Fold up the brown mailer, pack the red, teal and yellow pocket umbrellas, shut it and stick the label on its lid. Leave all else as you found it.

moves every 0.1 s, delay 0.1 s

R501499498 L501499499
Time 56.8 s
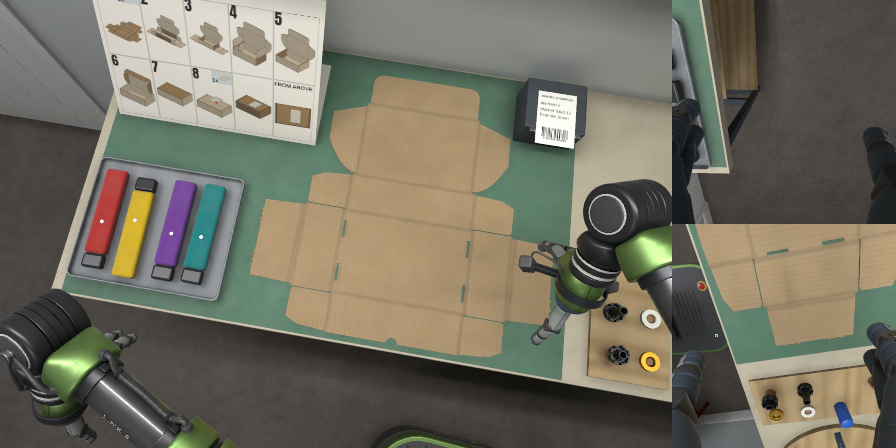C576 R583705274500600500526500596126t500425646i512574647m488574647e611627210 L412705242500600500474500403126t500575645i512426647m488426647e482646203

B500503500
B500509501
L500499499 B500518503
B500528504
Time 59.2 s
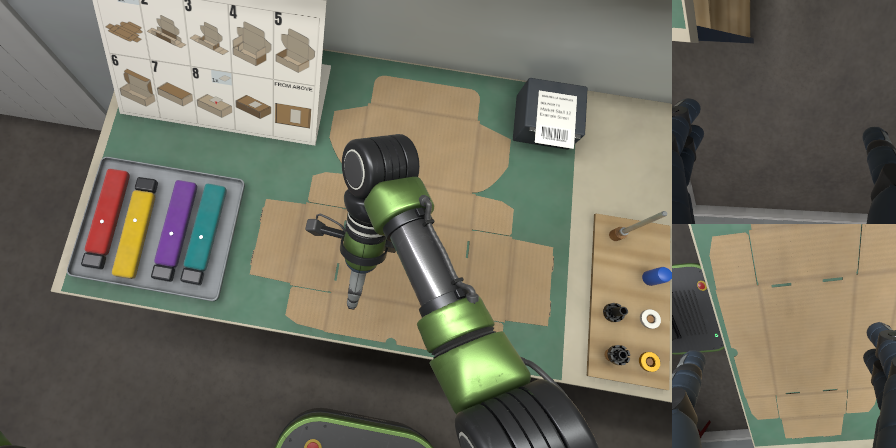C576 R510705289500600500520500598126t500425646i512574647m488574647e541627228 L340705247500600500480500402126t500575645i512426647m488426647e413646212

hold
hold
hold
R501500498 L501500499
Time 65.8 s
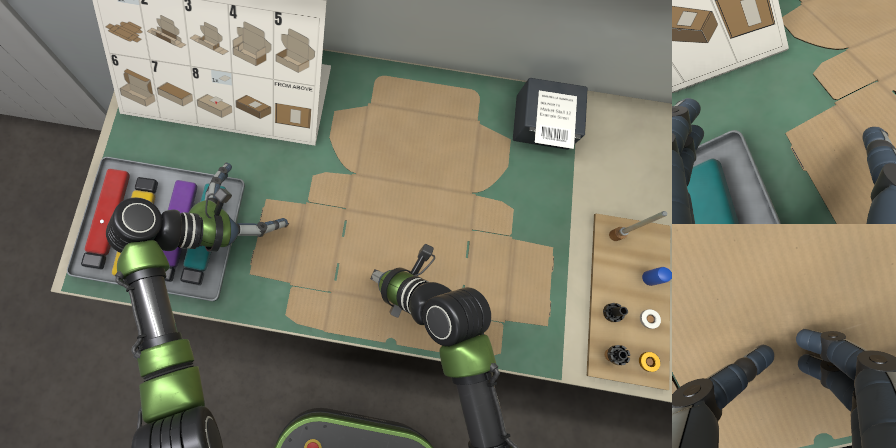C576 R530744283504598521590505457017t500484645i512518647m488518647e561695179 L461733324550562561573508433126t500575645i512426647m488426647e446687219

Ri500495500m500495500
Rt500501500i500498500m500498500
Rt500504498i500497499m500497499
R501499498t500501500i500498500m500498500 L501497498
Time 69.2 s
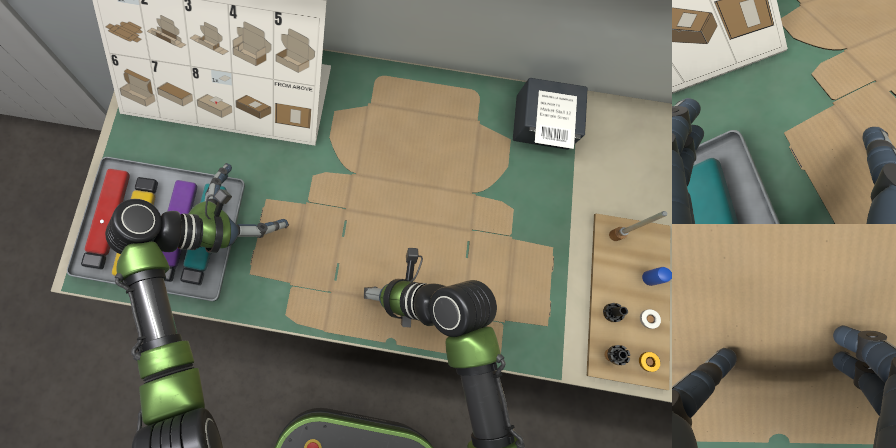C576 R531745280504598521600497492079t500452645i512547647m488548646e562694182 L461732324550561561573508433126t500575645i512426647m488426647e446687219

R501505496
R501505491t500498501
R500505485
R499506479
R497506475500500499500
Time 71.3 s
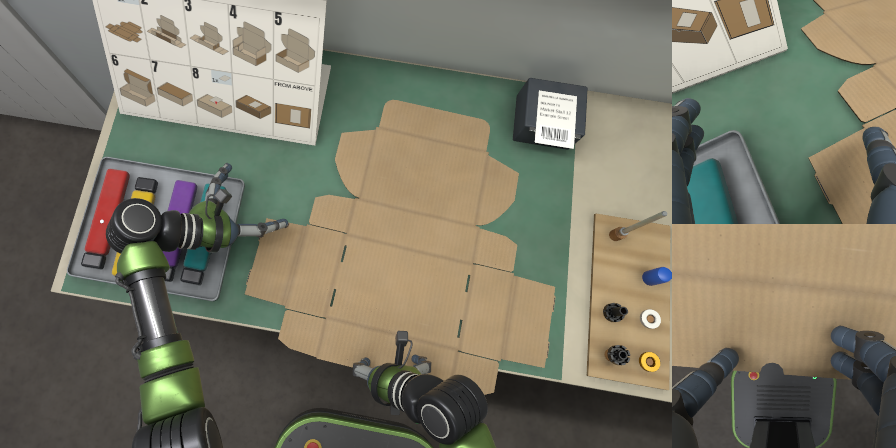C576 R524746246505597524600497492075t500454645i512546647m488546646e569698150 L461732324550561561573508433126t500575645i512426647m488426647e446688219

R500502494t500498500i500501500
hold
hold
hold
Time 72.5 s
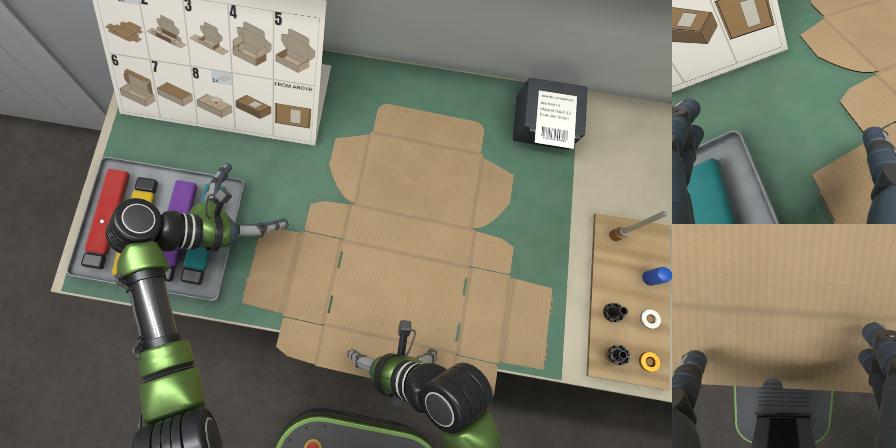C576 R525741251505598521600497491126t500426646i512572647m488571647e567698155 L461732324550562561573508433126t500575645i512426647m488426647e446688219

R506499529495502501500
R506501530495502501500
R506500531494502502500
R505500531494502502500
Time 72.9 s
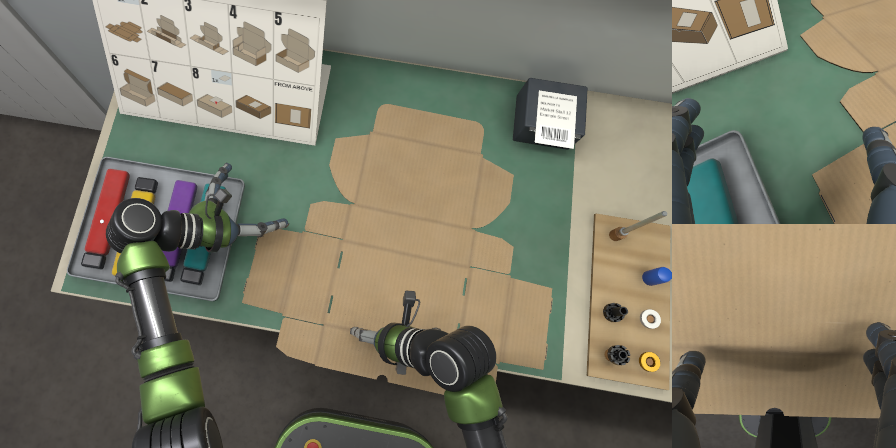C576 R527741261504599515599498489126t500425645i512573647m488573647e564697166 L461732324550562561573508433126t500575645i512426647m488426647e446688219

R505499530494503502500
R504499529495502501500
R505500529495502501500
R505502528496502501500
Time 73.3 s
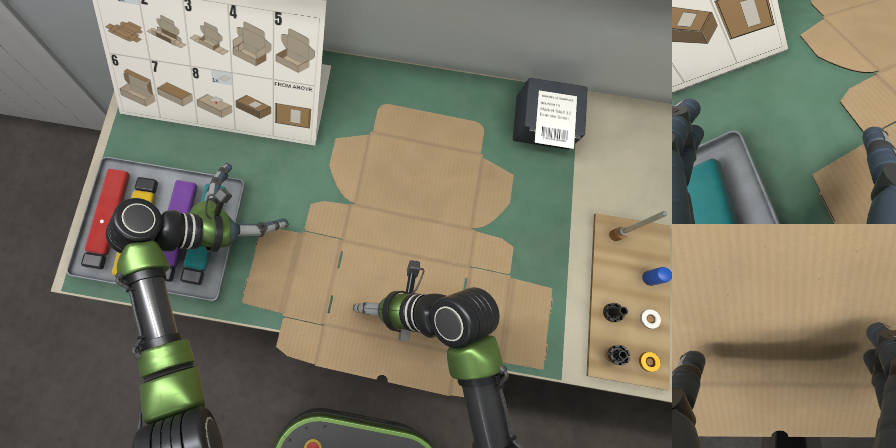C576 R529742271502600508599499487126t500425645i512573647m488573647e562695179 L461732324550562561573508433126t500575645i512426647m488426647e446688219

R505508523497502501500
R505513516498501501500
R504515510
R503513506
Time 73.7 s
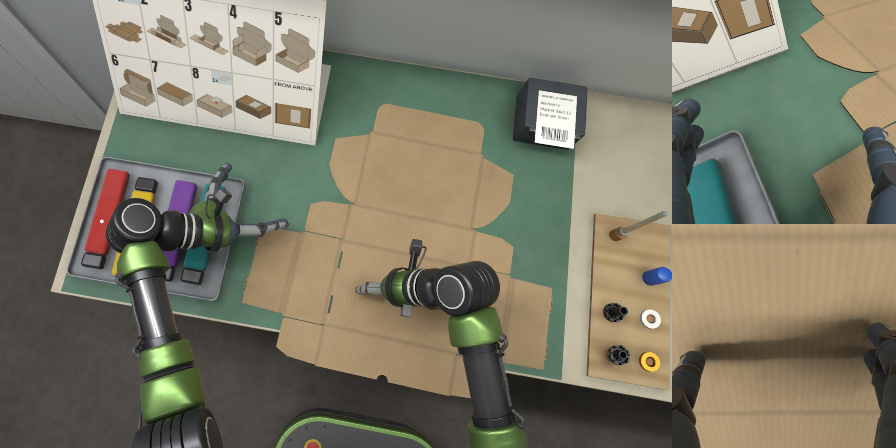C576 R530745279501600504599499485126t500425645i512573647m488573647e561692188 L461732324550562561573508433126t500575645i512426647m488426647e446688219

hold
hold
hold
Rt500501501
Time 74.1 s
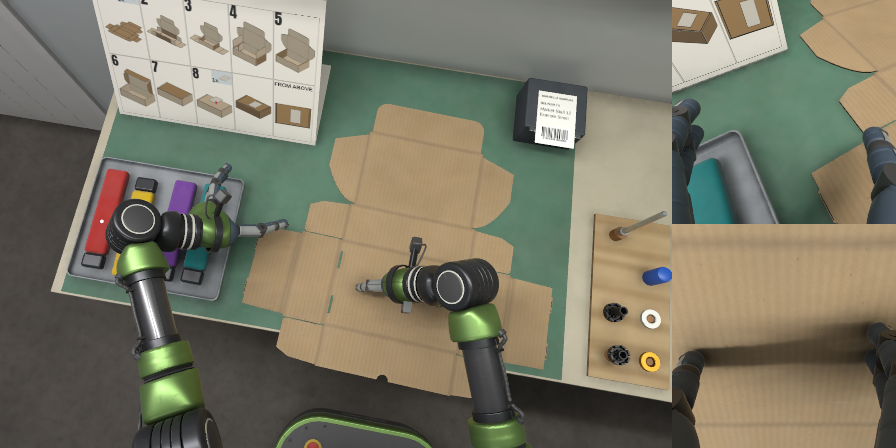C576 R531746280501600504599500485126t500424645i512574647m488574646e561691190 L461732324550561561573508433126t500575645i512426647m488426647e446688219

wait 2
R501504499
R501505498m500499501
R500505496
R500505493
R500505490t500502500
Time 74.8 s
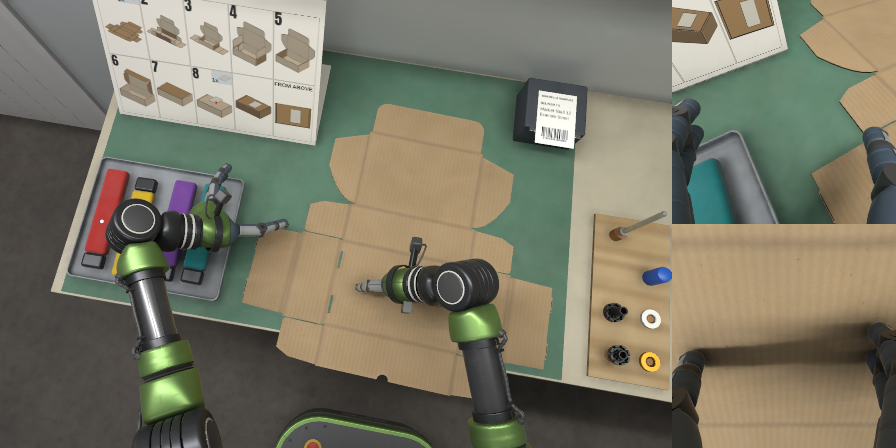C576 R531746280501600504599500485126t500424646i512574646m488575646e561691190 L461732324550561561573508433126t500575645i512426647m488426647e446688219

R500504486
R499504482499499500500m500498501
R498504479t500502501m500497501
R497504478500499500500
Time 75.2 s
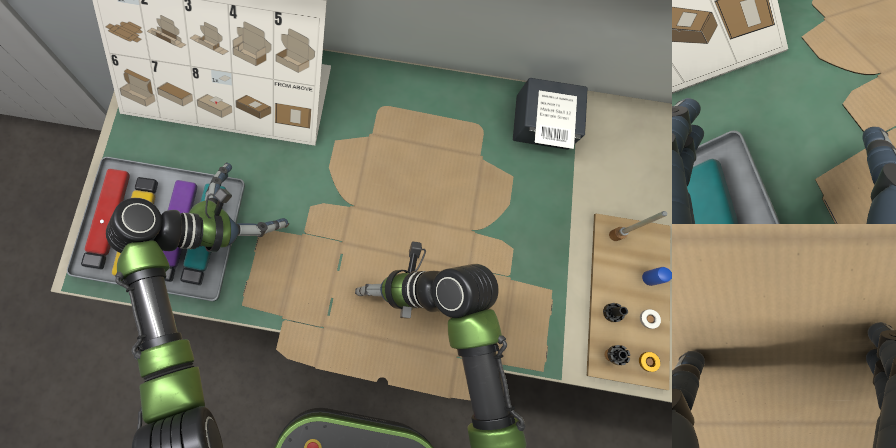C576 R530747277501600504599500485126t500424645i512574646m488576646e561692187 L461732324550562561573508433126t500575645i512426647m488426647e446688219

R497504478500499500500
R497504479m500496502
R497504479499498500500
R497504478
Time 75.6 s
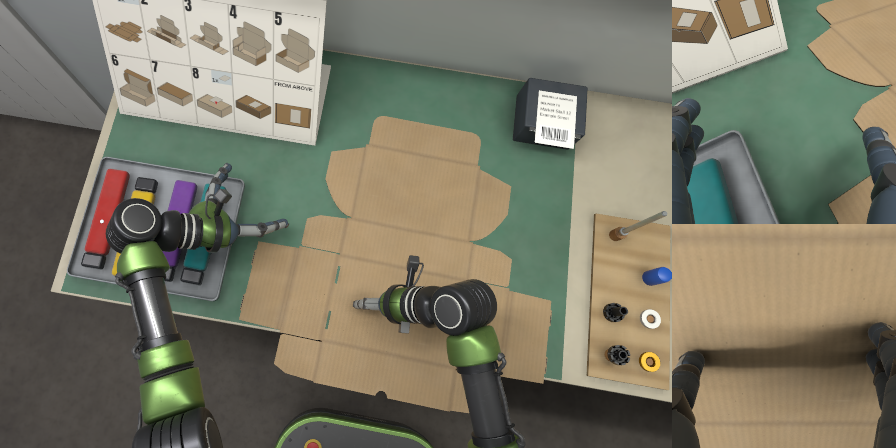C576 R529747271501600505599500486126t500424645i512574646m488576646e562694181 L461732324550561561573508433126t500575645i512426647m488426647e446688219

R498504478m500495502
R499504479499499500500t500503502i500499501
R499504480
R499504483499499500500
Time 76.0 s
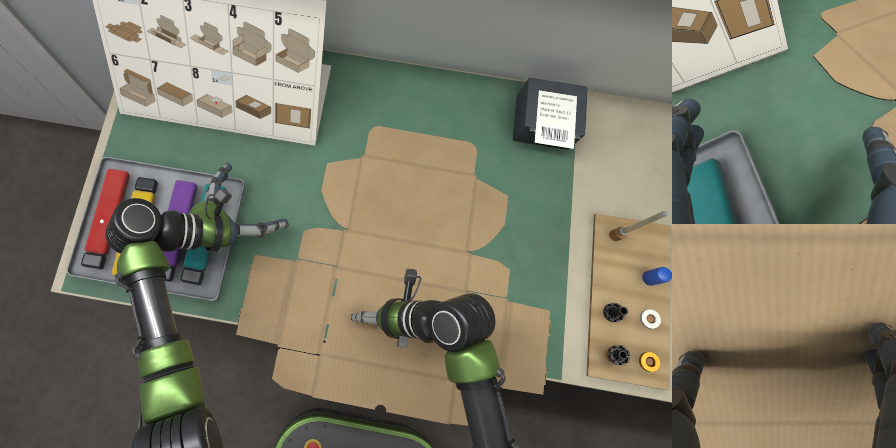C576 R528746266501600504599500488126t500424645i512574647m488575646e562695176 L461732324550561561573508433126t500575645i512426647m488426647e446688219

R499504486m500495501
hold
Rt500503501i500499500m500495502
R501504495m500495502
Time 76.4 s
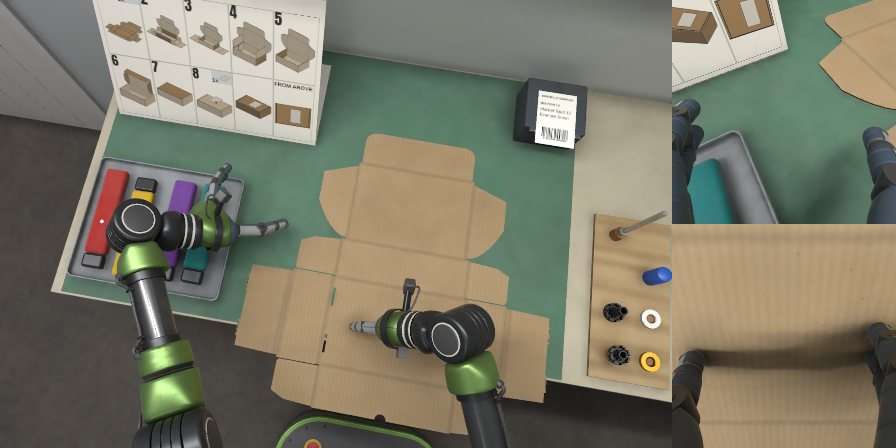C576 R527746262501600504599500489126t500424646i512574647m488574646e563696173 L461732324550561561573508433126t500575645i512426647m488426647e446688219

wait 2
R501502496
R500500496t500504501
R500496497
R500492496t500503501
R500489492502500500500
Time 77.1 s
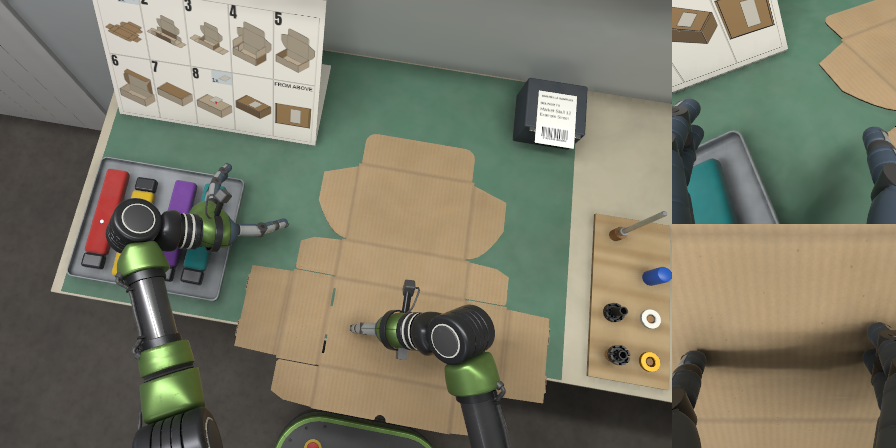C576 R527746261501600503599500489126t500426646i512574647m488572647e563696173 L461732324550562561573508433126t500575645i512426647m488426647e446688219

R500489488t500499500i500501500m500502500
R499492483503500499500t500498499m500504499
R498495481503500499500t500498499
R498498481503500499500t500498499
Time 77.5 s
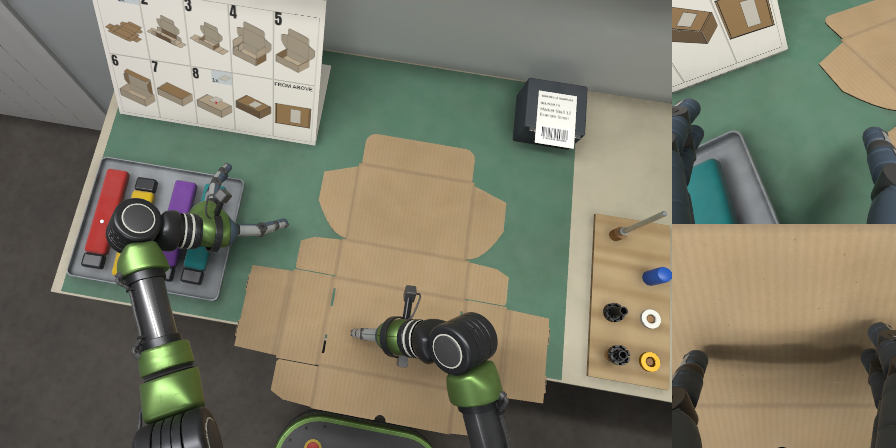C576 R527743258501600506599499489126t500427646i512575647m488572648e563697169 L461732324550561561573508433126t500575645i512426647m488426647e446688219

R498500481503500500500i500499500
R498500482504500500500
R497500480
R496501480503500499500
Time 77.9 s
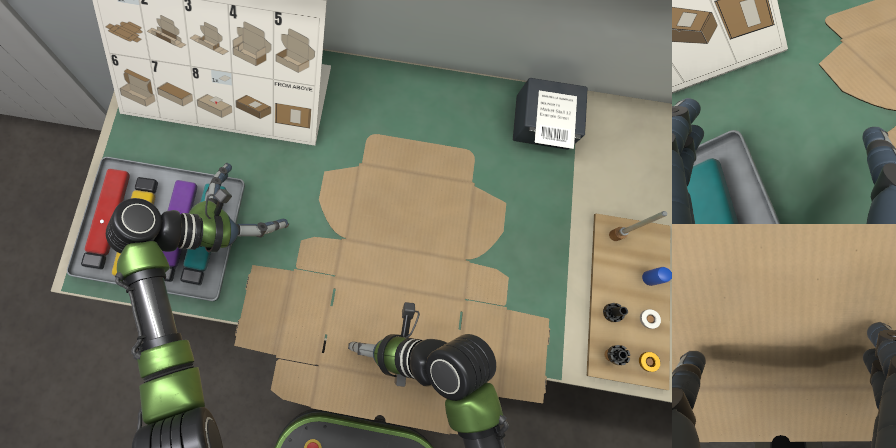C576 R526743252502600509599499489126t500425645i512574647m488574647e565697162 L461732324550561561573508433126t500575645i512426647m488426647e446688219

R497503481503500499500
R498509484503500499500
R499512489503500500500
R499513492506500499500
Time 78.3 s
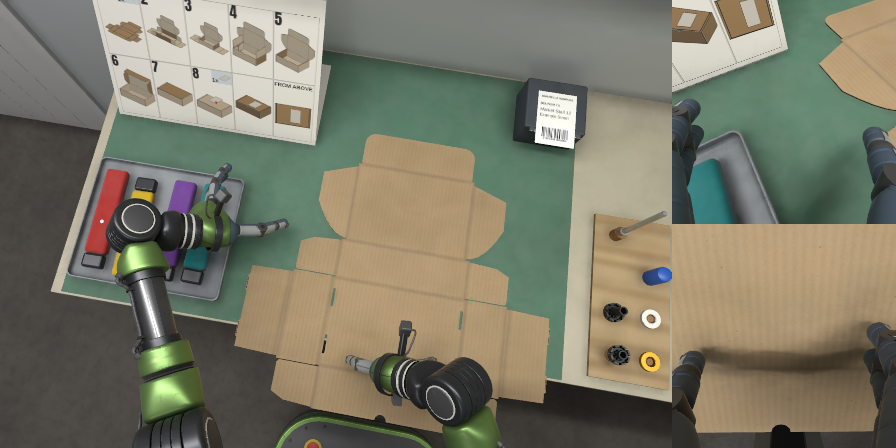C576 R525744246503599513599498489126t500425645i512574647m488574647e567698155 L461732324550561561573508433126t500575645i512426647m488426647e446688219

R499511495510499499500
R499508495513499498500
R500507495514500497500
R500506495514500497500
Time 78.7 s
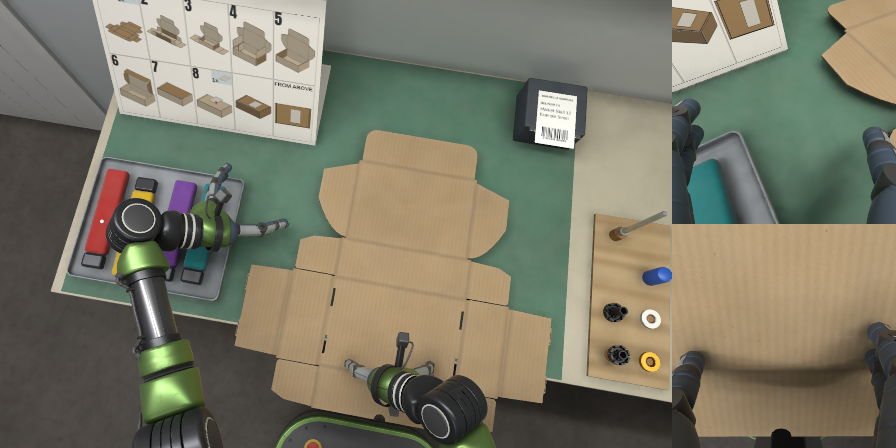C576 R524747245504597522599498489126t500425645i512574647m488575647e569697149 L461732324550562561573508433126t500575645i512426647m488426647e446688219

R500505496513500498500m500499500
R500504496510500498500
R500503497508500499500t500500501
hold
